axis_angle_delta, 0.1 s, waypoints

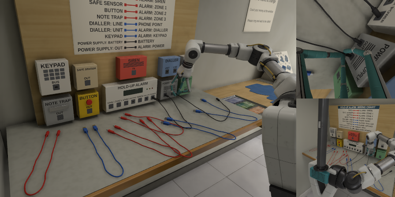R 707 -199 50, 33 -5 -94, 94 -13 33, 13, tips 0 -19 167, 8 -7 195, -6 -8 195. Base. Camera -26 717 495, 67 -63 -39, -67 -74 5

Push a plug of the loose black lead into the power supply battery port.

position: 1.7 -0.2 0.0; rotation: 0.10 -0.94 -0.31 0.5; gripper: 0.3; thumb: 0.0 0.0 0.0; index: -0.5 1.0 0.2; middle: 0.8 1.2 0.0
base: 0.0 0.0 0.0
